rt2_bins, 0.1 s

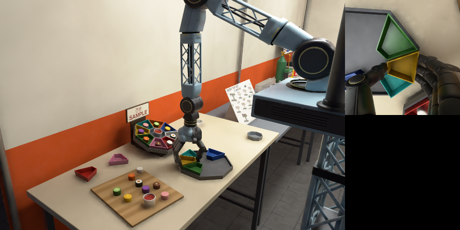R 520 103 45, 2 2 -100, 68 73 3, 70, tips 0 -49 176, 30 45 178, 0 45 178, -30 44 178. Camera -190 1100 717, 59 -73 -34, -77 -64 1

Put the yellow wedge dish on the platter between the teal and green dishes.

0 128 128 127 128 128 128 163 128 128 128 128 128 128 128 128 128 128 128 128
